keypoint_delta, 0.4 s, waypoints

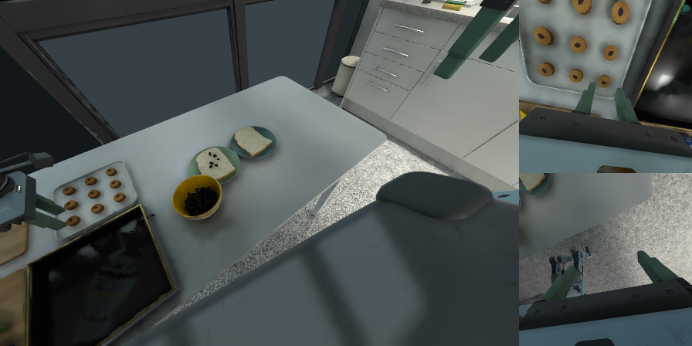R 317 111 288, 0 100 0, 89 0 45, 110. L -478 393 152, 1 100 -1, 60 -1 -80, 36. Base. Camera 444, 0 81 58, 100 0 0

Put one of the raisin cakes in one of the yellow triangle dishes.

R500501500 L496516502503501497497501504
